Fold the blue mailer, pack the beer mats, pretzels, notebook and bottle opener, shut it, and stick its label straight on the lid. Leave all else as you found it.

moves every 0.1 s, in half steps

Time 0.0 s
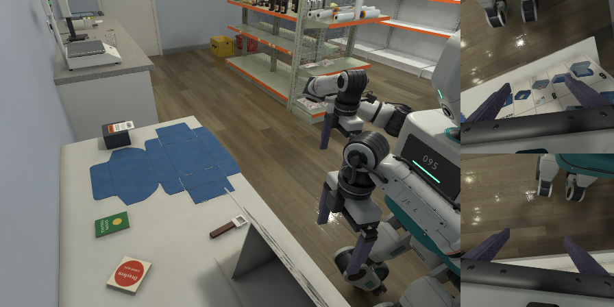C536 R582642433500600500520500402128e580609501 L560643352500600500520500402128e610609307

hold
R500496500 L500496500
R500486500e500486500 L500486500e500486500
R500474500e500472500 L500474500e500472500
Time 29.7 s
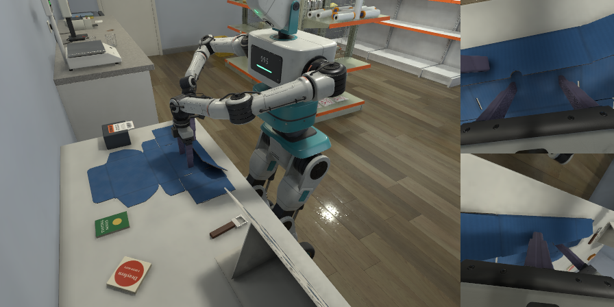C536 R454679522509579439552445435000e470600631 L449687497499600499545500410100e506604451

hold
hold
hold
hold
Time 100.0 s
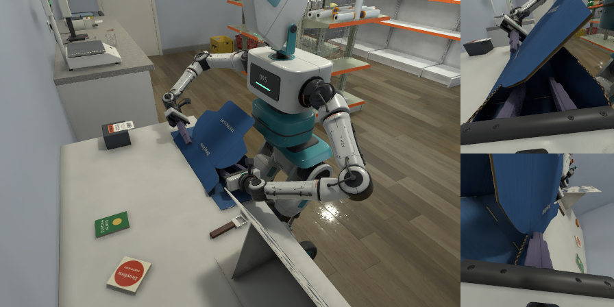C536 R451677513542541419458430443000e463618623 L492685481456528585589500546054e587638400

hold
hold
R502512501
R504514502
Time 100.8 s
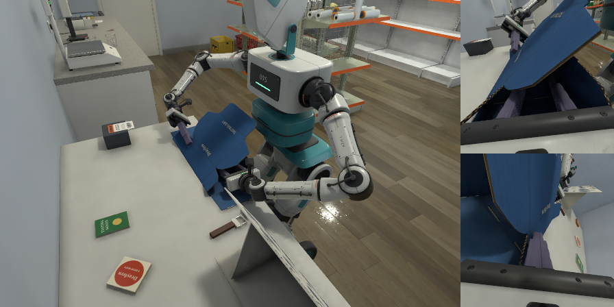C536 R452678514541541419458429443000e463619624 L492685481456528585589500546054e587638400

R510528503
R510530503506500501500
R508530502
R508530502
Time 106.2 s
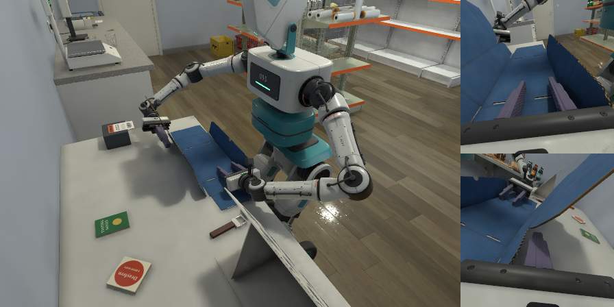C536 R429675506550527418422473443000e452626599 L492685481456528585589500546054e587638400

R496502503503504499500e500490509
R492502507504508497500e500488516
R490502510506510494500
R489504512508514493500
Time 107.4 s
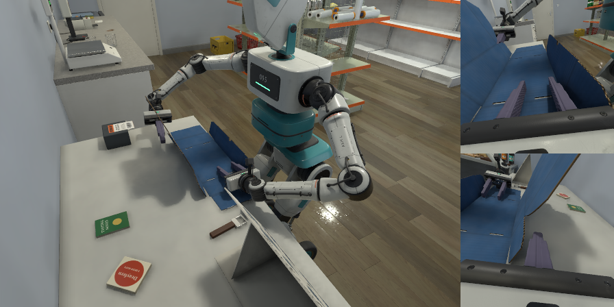C536 R420677518528536411406492467000e458619615 L492685481456528585589500546054e587638400

R473514529510516494500
R472514526508514493500
R477512522506510494500
R484510517505508496500
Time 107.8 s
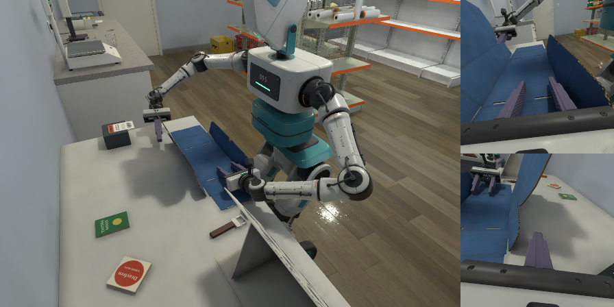C536 R415679524520540411403498477000e459618618 L492685481456528585589500546054e587638400

R491506509
R496502503
hold
hold
R498502499502500501540
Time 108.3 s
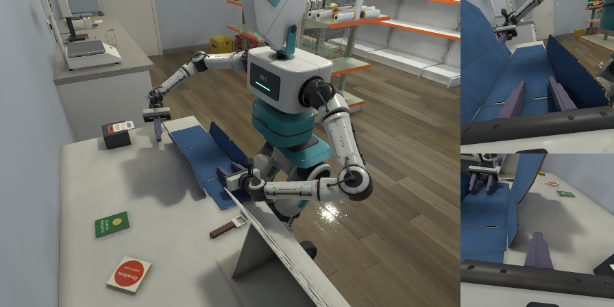C536 R414680525519541411402499479000e459618618 L492685481456528585589500546054e587638400

R498502499502500501540
R498502499500500500540
R498502499500500500540
R498502499500500500540
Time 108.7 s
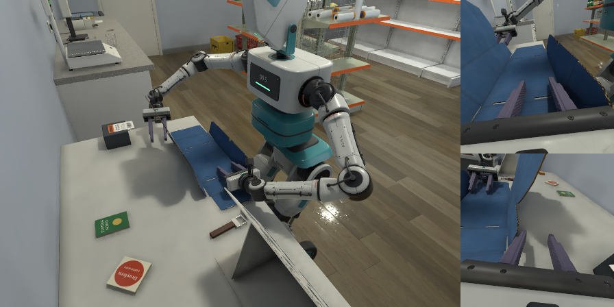C536 R414680525518542411402499479061e459618619 L492685481456528585589500546054e587638400

R498502499501500498525
hold
R499502497500500500500
R502502501
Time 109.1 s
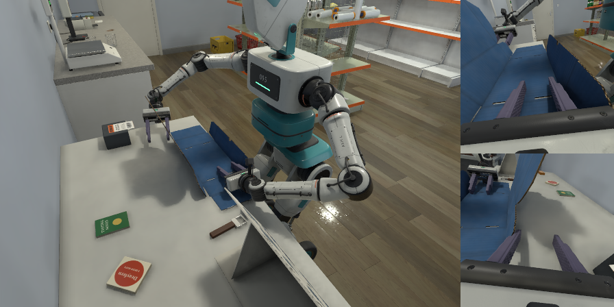C536 R414680525519542411402499479075e459618618 L492685481456528585589500546054e587638400

R507500504500498500500
R512498507501498498500
R517494507500496496500
R520494509500496496500
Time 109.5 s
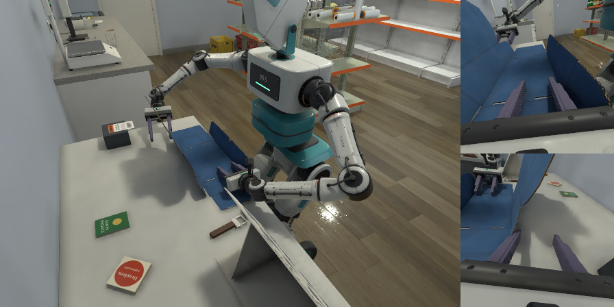C536 R417679527521541411403501477075e460617620 L492685481456528585589500546054e587638400

R522496510502494496500
R525498509502494496500e502488505
R526498507500494496500
R525498504501492494500
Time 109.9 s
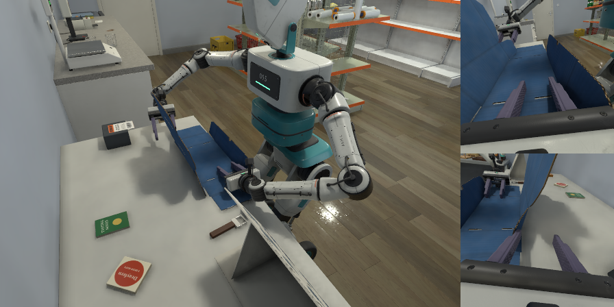C536 R423678529526542413404504473075e462615622 L492685481456528585589500546054e587637400

R522500501502490492500
R522498496501490494500
R524500493503492495500
R528500490504492493500
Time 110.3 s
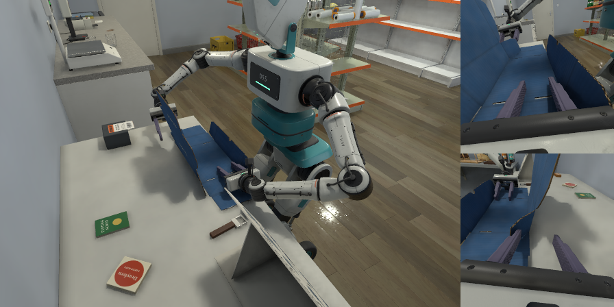C536 R428677528533542416406509467075e461615622 L492685481456528585589500546054e587638400

R525500486502492492500
R523500483501492494500
R523500483503492495500
R522500480504492493500
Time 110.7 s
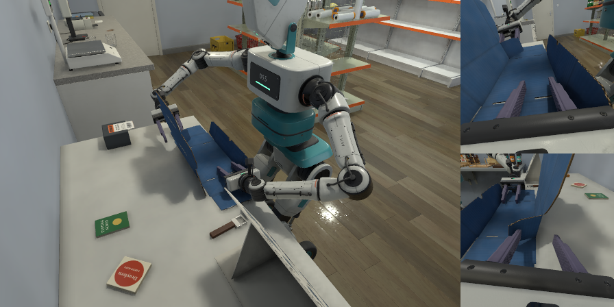C536 R434677525541542419409514461075e460615620 L492685481456528585589500546054e587638400

R520500479504492493500
R518500480501492494500
R518502480
R517502477502496496500
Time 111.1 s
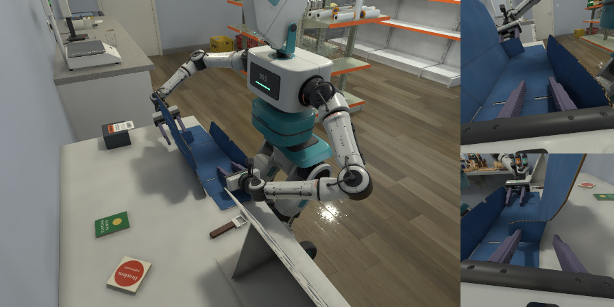C536 R438677520546541421411518457075e458616617 L492685481456528585589500546054e587638400

R513504475502496496500
R512504473502498496500
R512504473
R511504472
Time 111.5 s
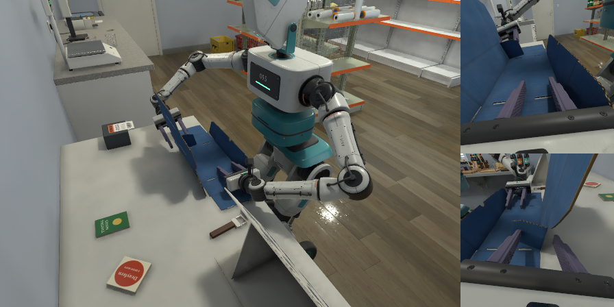C536 R442677514548541423412520456075e457616614 L492685481456528585589500546054e587638400

R509504471
R506504472e489496483
R503504474e489496483
R501502478500500500500e493502487
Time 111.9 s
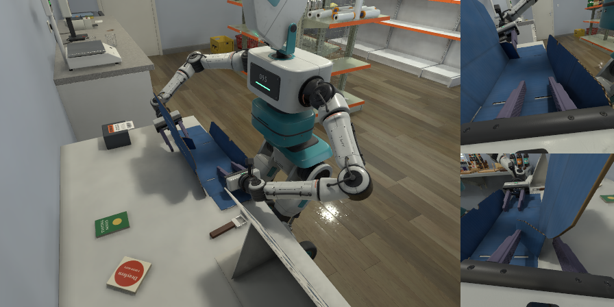C536 R443678509549541423413520456075e455616611 L492685481456528585589500546054e587638400

R501502480
R500502487
R498502495
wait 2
R498502499500500500460
R498502499500500500460
R498502499500500500460
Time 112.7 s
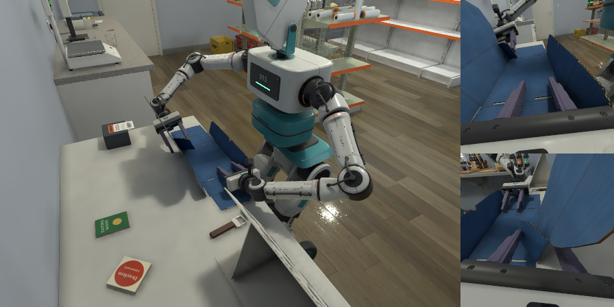C536 R443678507549541423413520455075e454617609 L492685481456528585589500546054e587638400

hold
hold
R498502499501500498460
R498502499501500498477
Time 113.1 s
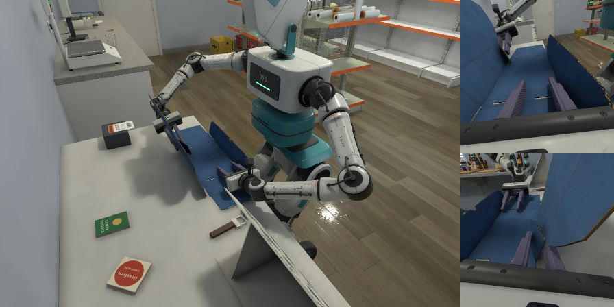C536 R443678506549541423413520455015e454617609 L492685481456528585589500546054e587638400

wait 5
R498502499500500500540
R498502499500500500540
R498502499500500500540
R498502499500500500540
R498502499500500500540
R498502499500500500540
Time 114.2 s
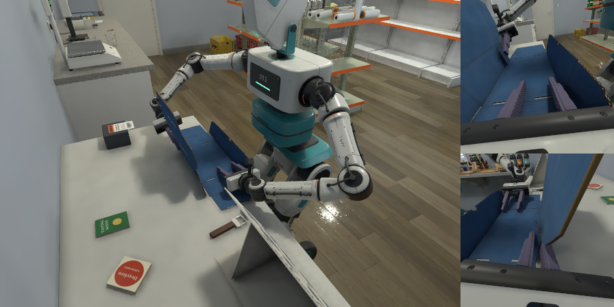C536 R443678506549541423413520455017e454617609 L492685481456528585589500546054e587638400

R498502499502500501540
R498502499500500500540
R499500497500500500527
hold
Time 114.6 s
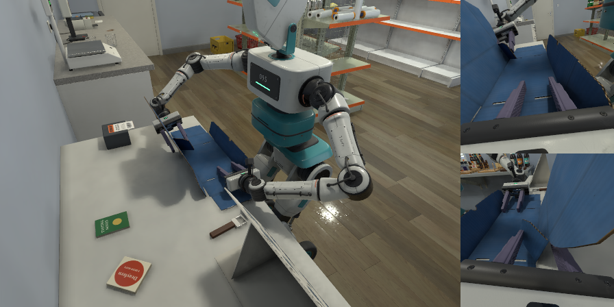C536 R443678506549541423413520455074e454617609 L492685481456528585589500546054e587638400

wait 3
R498502499
R497502505
R497502514
R494500524499502502500
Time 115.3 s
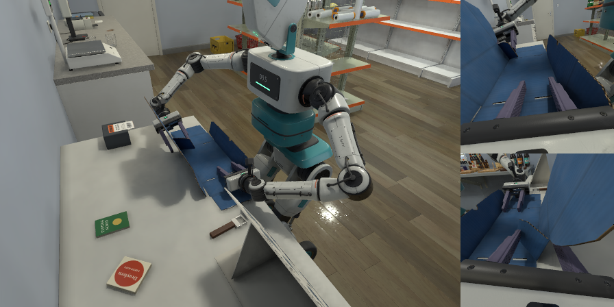C536 R443678508549541423413520455076e454616610 L492685481456528585589500546054e587638400

R491496534498500504500
R487494541497500505500
R482494542495500509500
R480494546494500511500
